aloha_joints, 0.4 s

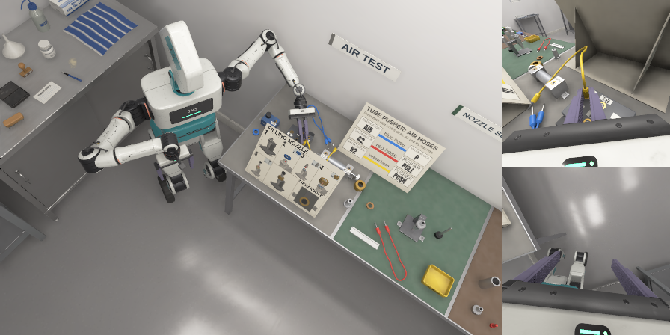R joints 114 45 -87 122 -65 98 -101, 334 -162 1061, 0 0 -100, 0 -100 0, 128. L joints 89 124 -112 114 -37 24 -72, 380 502 932, 83 -25 -50, -29 -96 0, 14. Torso joints 349. Base. Camera 1068 -292 2592, -36 26 -90, 44 89 8
[1.557, 2.161, -1.949, 1.993, -0.654, 0.425, -1.262, 0.11, 1.993, 0.793, -1.518, 2.130, -1.128, 1.707, -1.766, 1.00, 0.349, 0.000, 0.000, 0.000]

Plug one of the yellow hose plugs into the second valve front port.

[1.570, 2.136, -1.996, 1.967, -0.652, 0.414, -1.277, 0.00, 1.993, 0.781, -1.520, 2.117, -1.128, 1.709, -1.768, 1.00, 0.348, 0.000, 0.000, 0.000]
